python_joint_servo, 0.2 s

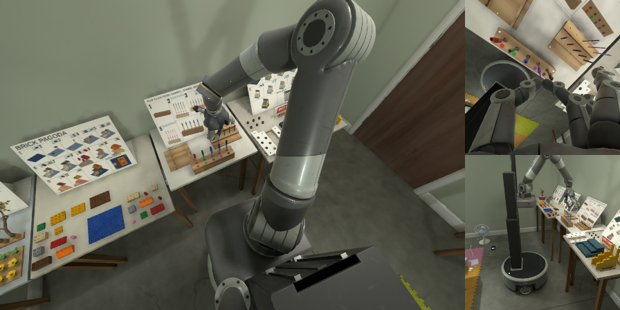R joints 42 32 54 120 -57 50 75, 540 16 1012, 10 -4 -99, 67 -74 9, 0, tips 0 -13 175, 30 100 174, 0 9 178, -30 100 174. Torso joints 836. Base. Head -20 58. Camera 5 133 1691, 50 -18 -85, -34 -94 0
arm.servo_j([0.741, 0.561, 0.946, 2.098, -0.999, 0.866, 1.307])
arm.gripper.move(0.000)
arm.move_thumb(0.000, -0.013, 0.175)
arm.move_index(0.030, 0.100, 0.174)
arm.move_middle(0.000, 0.009, 0.178)
arm.move_ring(-0.030, 0.100, 0.174)
torso.move(0.836)
base.move(0.000, 0.000, 0.000)
head.move(-0.347, 1.013)

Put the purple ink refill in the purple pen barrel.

arm.servo_j([0.745, 0.553, 0.951, 2.098, -0.991, 0.869, 1.300])
arm.move_thumb(0.000, -0.009, 0.174)
arm.move_middle(0.000, 0.002, 0.175)
torso.move(0.811)
